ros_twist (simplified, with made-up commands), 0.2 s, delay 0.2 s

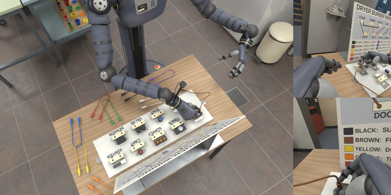R 648 -1 46, 12 70 -70, 99 -9 8, 6, tips 15 32 124, 16 60 125, 7 45 63, -11 43 56, -22 42 51. L 539 236 140, -15 -79 -59, -96 25 -9, 96, tips 15 12 123, 21 -106 124, 4 -106 125, -13 -107 122, -28 -104 102. Camera 941 -441 1131, -42 20 -89, 51 86 -4

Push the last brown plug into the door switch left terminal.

right_twist: {linear: {x: -0.003, y: -0.012, z: 0.020}, angular: {x: 0.00, y: 0.00, z: 0.00}}
right_gripper: {position: 0.011}
right_thumb: {thumb_x: 0.000, thumb_y: 0.000, thumb_z: 0.000}
right_index: {index_x: 0.000, index_y: 0.000, index_z: 0.000}
right_middle: {middle_x: -0.005, middle_y: -0.002, middle_z: 0.021}
right_ring: {ring_x: 0.005, ring_y: -0.015, ring_z: 0.013}
right_little: {little_x: -0.003, little_y: 0.002, little_z: 0.005}
left_twist: {linear: {x: 0.000, y: 0.000, z: 0.000}, angular: {x: 0.00, y: 0.00, z: 0.00}}
left_gripper: {position: 0.096}
left_thumb: {thumb_x: 0.000, thumb_y: 0.000, thumb_z: 0.000}
left_index: {index_x: 0.000, index_y: 0.000, index_z: 0.000}
left_middle: {middle_x: 0.000, middle_y: 0.000, middle_z: 0.000}
left_ring: {ring_x: 0.000, ring_y: 0.000, ring_z: 0.000}
left_little: {little_x: 0.000, little_y: 0.000, little_z: 0.000}
